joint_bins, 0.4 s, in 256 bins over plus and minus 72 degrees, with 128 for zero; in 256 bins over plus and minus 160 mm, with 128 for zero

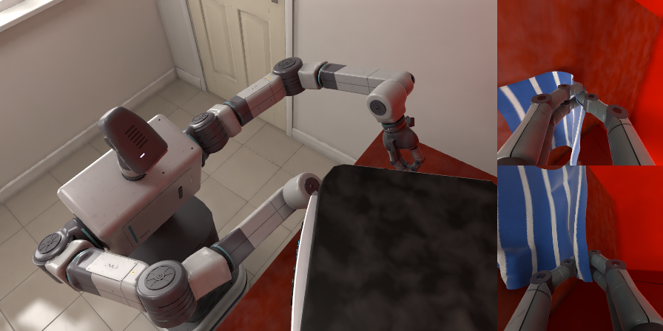R joints 123 -12 -101 81 52 -55 101, 653 330 1006, 68 46 -57, 64 0 77, 0, tips 0 -5 146, 12 3 147, -12 4 147. L joints 134 83 -98 88 -90 78 5, 649 530 1021, 52 0 -85, 85 -1 52, 0, tips 0 3 146, 12 -4 146, -12 -4 147. Torso joints 127. Camera 763 -191 1868, -46 42 -78, 75 65 -9

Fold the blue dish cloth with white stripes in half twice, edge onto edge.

128 128 128 128 128 128 128 0 128 128 128 128 128 128 128 128 128 128 128 128 128 128 128 128 0 128 128 128 128 128 128 128 128 128 128
